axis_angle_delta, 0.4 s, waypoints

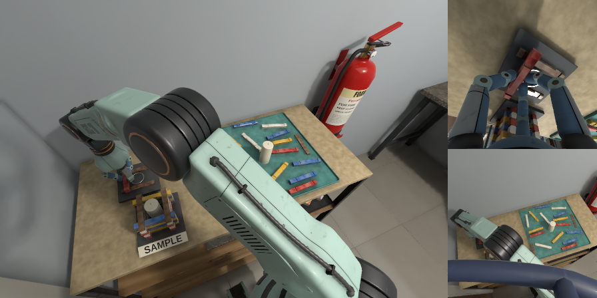R 504 360 943, 0 -3 -100, 0 -100 3, 15, tips 0 -20 147, 9 8 145, -11 8 145. Base. Head -22 51. Camera 43 182 1533, 59 -23 -77, -37 -93 0

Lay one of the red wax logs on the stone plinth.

position: 0.0 0.4 -0.6; rotation: 0.38 -0.04 -0.92 1.0; gripper: 0.1; thumb: 0.0 0.7 -0.3; index: -0.3 -0.5 -0.2; middle: 0.2 -0.4 -0.2
base: 0.0 0.0 0.0
head: 0.1 -0.1
